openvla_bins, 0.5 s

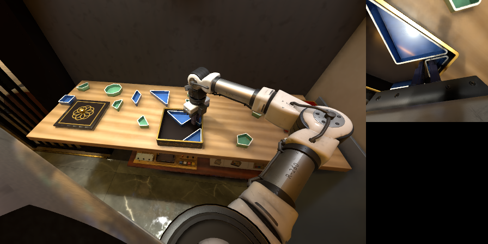R 58 -5 706, 0 67 74, 76 -48 43, 14. Base. Head 28 48. Camera 553, 0 -67 -74

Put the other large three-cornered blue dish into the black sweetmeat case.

128 123 122 128 128 128 24 128 128 128 128 128
